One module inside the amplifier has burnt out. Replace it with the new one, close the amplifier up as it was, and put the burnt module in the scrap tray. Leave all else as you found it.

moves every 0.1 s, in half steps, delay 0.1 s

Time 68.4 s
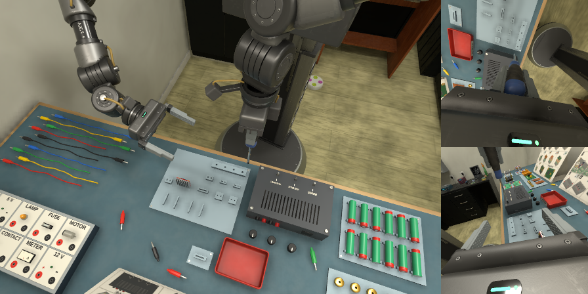C558 R475640340589526461460500408110e404581420 L517621330500600500529500596029e569520316

L518498502500538500500
L518498502500538500500
L520498502500538500500
L518500500500538500500
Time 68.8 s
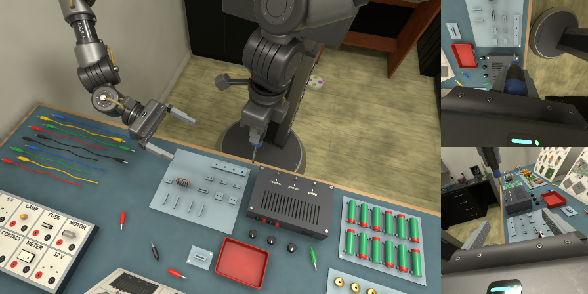C558 R475640340589526461460500408110e404581420 L521621330500600500553500585029e571518316

L518500500500538500500
L518500500500538500500
L518498500500538500500
L516498502500538500500
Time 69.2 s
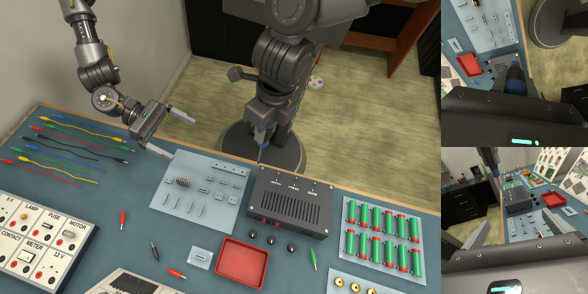C558 R475640339589526461460500408110e404581420 L524621330500600500571500570029e574517316

L516500502500538500500
L512502501500538500500e506494503
Re501492494 L510504503500538500500e502494502
L506506503500538498500e498498502
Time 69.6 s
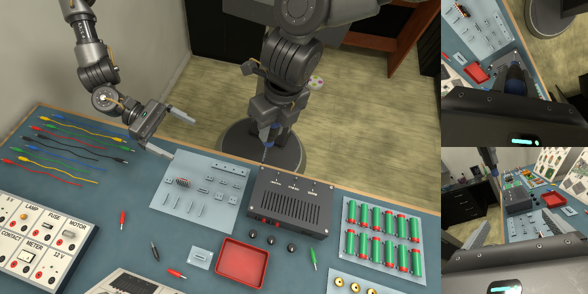C558 R475640339589526461460500408110e404581420 L527621330500600500589500546029e577516315

R500498500 L504508502500538500500e496502500
L500510500500538500500e496504500
L500510500500538500500e496504500
L500512500500536500500e494506499
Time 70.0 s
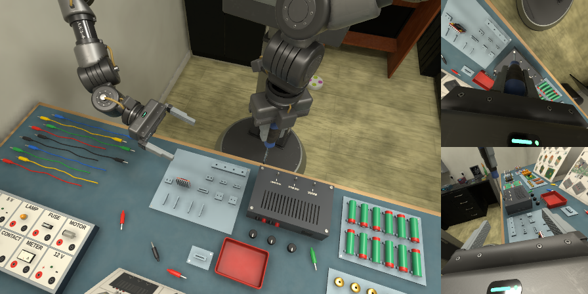C558 R475640339589526461460500408110e404580419 L528623331500600500598500521029e576516316

L500512500500538500500
L500512500500538500500
L500512500500538500500
L500510500500532500500
